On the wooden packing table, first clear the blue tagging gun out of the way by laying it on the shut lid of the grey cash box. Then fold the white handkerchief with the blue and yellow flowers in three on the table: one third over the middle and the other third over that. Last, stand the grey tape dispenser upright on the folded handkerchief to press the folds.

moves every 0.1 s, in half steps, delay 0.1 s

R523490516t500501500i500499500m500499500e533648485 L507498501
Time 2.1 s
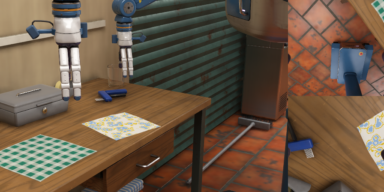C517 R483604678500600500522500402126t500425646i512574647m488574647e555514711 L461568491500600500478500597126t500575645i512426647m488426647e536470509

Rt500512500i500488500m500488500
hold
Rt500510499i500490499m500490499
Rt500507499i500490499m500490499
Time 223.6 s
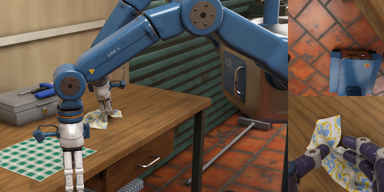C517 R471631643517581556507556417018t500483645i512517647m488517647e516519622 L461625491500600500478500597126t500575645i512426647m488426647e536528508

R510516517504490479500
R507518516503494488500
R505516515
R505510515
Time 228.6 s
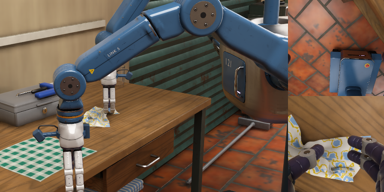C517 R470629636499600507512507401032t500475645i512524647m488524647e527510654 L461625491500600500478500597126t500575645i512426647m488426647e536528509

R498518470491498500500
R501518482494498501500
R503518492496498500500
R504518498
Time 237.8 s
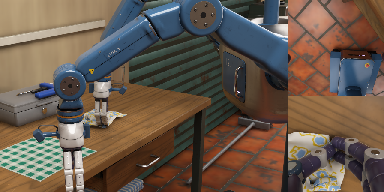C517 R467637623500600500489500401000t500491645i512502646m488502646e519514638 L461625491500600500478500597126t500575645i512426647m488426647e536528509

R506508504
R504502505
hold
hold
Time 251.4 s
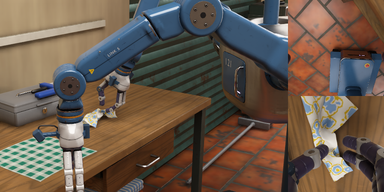C517 R469628639462590522577544454019t500481645i512517647m488517647e531505648 L461625491500600500478500597126t500575645i512426647m488426647e536528509

R485510506509488516500t500491500i500509500m500509500
R482516508510486517500t500493500
R484518507506486515500
R486522504506488513500
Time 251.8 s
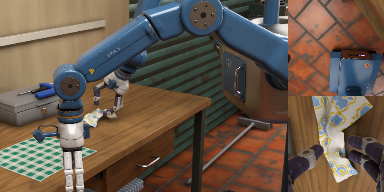C517 R464630639452584524576554463034t500474645i512525647m488525647e528507647 L461625491500600500478500597126t500575645i512426647m488426647e536528508

R488524503505490511500
R488518499
R486510493
R488504488
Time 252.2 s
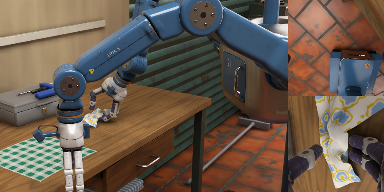C517 R461634639446581523575559469036t500473645i512526647m488526647e523512646 L461625491500600500478500597126t500575645i512426647m488426647e536528509

R493502484
R496500482
R496498482
R496498482
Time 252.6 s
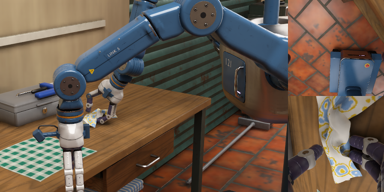C517 R458635635446581523575559469036t500473645i512526647m488526647e522512636 L461625491500600500478500597126t500575645i512426647m488426647e536528509

R496498482
R498496486
R499492492
R501494497
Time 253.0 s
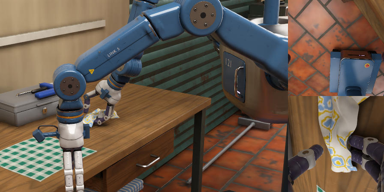C517 R456634631446581523575559469036t500473645i512526647m488526647e522511630 L461625491500600500478500597126t500575645i512426647m488426647e536528509

R504498500
hold
hold
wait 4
R509502511
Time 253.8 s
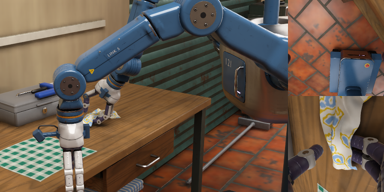C517 R456633631446581522575559469036t500473645i512526647m488526647e522511629 L461625491500600500478500597126t500575645i512426647m488426647e536528509

R513502520
R514502527
R514500527
R513500525
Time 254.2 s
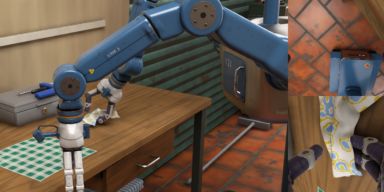C517 R458634635446581522575559469036t500473645i512526647m488526647e522511635 L461625491500600500478500597126t500575645i512426647m488426647e536528508

R513500525
R512500523
R512500521
R510500513
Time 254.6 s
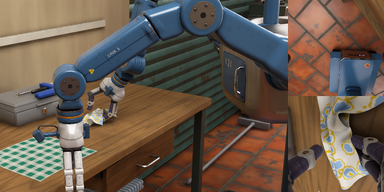C517 R460634639446581522575559469036t500473645i512526647m488526647e523512647 L461625491500600500478500597126t500575645i512426647m488426647e536528508

hold
hold
hold
hold
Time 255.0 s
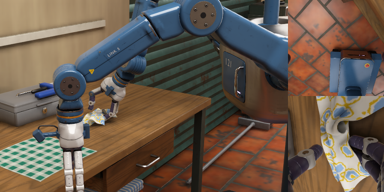C517 R460634640446581522575559469036t500473645i512526647m488526647e523512647 L461625491500600500478500597126t500575645i512426647m488426647e536528508

R499498494
R495498485
R495498478
R494498476
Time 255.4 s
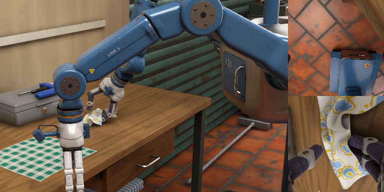C517 R459634637446581523575559469036t500473645i512526647m488526647e522511643 L461625491500600500478500597126t500575645i512426647m488426647e536528509

R493498479
R496498480
R497498479
R496498482
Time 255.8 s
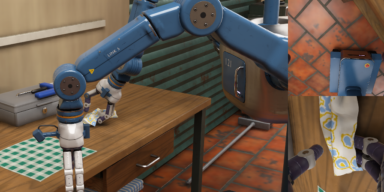C517 R457633632446581523575559469036t500473645i512526647m488526647e522511633 L461625491500600500478500597126t500575645i512426647m488426647e536528509

R500500491
hold
hold
hold
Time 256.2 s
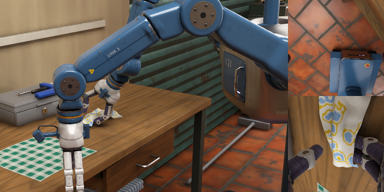C517 R456633630446581523575559469036t500473645i512526647m488526647e522511628 L461625491500600500478500597126t500575645i512426647m488426647e536528509

hold
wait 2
Rt500504500i500494500m500495500
R507502501
R509502500t500504500i500494500m500495500
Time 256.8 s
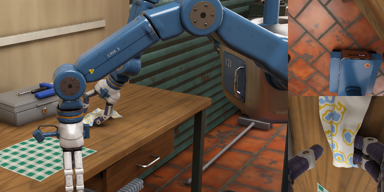C517 R456633630446581522575559469032t500475645i512523647m488524647e522511628 L461625491500600500478500597126t500575645i512426647m488426647e536528509

R509502500t500504500i500494500m500495500
R509502500t500504500i500494500m500495500
R509502500t500504500i500494500m500495500
R509502500t500504501i500494500m500495500
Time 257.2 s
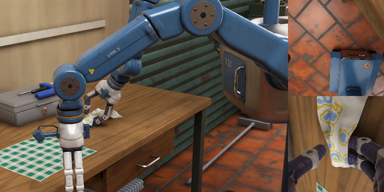C517 R457634630446581523575559469021t500479645i512517647m488519647e522511628 L461625491500600500478500597126t500575645i512426647m488426647e536528509

R509502500t500504501i500494500m500495500
R509502500t500505500i500494500m500495500
R509502500t500506500i500494500m500494500
R509502500t500506500i500494500m500494500
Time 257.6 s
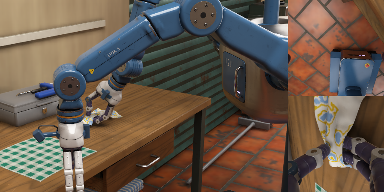C517 R457634630446581522575559469010t500484646i512510647m488513647e522511627 L461625491500600500478500597126t500575645i512426647m488426647e536528509

Rt500506500i500494500m500494500
Rt500506500i500494500m500494500
Rt500506499i500495499m500494499
Rt500507499m500494499
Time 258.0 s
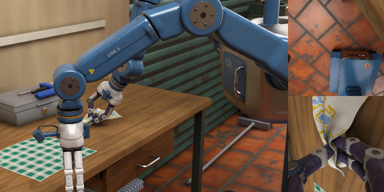C517 R458634629446581523575559469000t500491647i512504648m488506648e523511626 L461625491500600500478500597126t500575645i512426647m488426647e536528509

Rt500504498m500497499
Rt500507497i500492497m500494498
Rt500511495i500490496m500491496
Rt500512494i500489495m500490495
hold
Rm500491496
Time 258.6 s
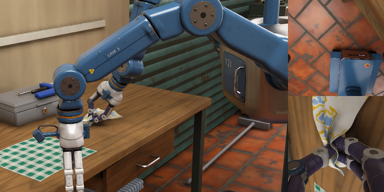C517 R458634629446581522575559469000t500492646i512503648m488505647e523511626 L461625491500600500478500597126t500575645i512426647m488426647e536528509

Rt500511495
hold
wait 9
R517498499499500494500
R528494494496500486500
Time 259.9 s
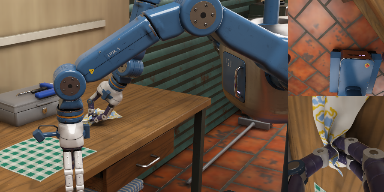C517 R458635629446581522575558469000t500492646i512503648m488505647e523510626 L461625491500600500478500597126t500575645i512426647m488426647e536528509

R532494493494500485500
R531496491494500485500
R532500493494500487500
R531502491494500487500
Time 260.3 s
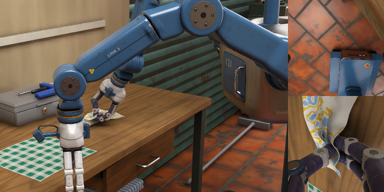C517 R463633627455587519580549467000t500492646i512503648m488505647e526508627 L461625491500600500478500597126t500575645i512426647m488426647e536528509

R532506493494502487500
R530506493494500487500
R533508494496500486500
R531510495494500487500
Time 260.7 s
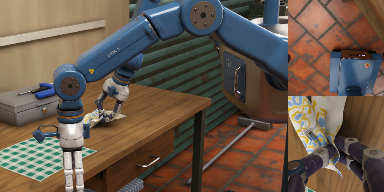C517 R469634625464592515585539465000t500492646i512503648m488505647e528506626 L461625491500600500478500597126t500575645i512426647m488426647e536528509

R526512495495500489500
R523510498496500491500
R518508501498500495500
hold
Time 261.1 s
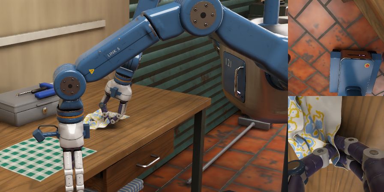C517 R473635623471595513588532464000t500492646i512503648m488505647e528506626 L461625491500600500478500597126t500575645i512426647m488426647e536528509

R508504508
hold
hold
R507504506500500500500
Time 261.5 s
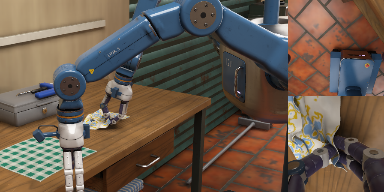C517 R473635623472595512588530464000t500492646i512503648m488505647e528506626 L461625491500600500478500597126t500575645i512426647m488426647e536528509

R505500507499500498500
R496494511497498493500
R489486514494498487500
R484484514492498482500
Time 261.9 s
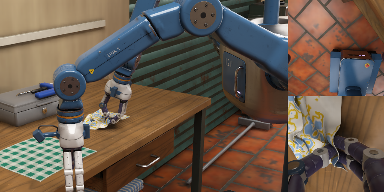C517 R472634623476596510589526464000t500492646i512503648m488505647e528506631 L461625491500600500478500597126t500575645i512426647m488426647e536528508

R483484512493498479500
R485488511492498477500
R486492508493498479500
R484494509491498480500
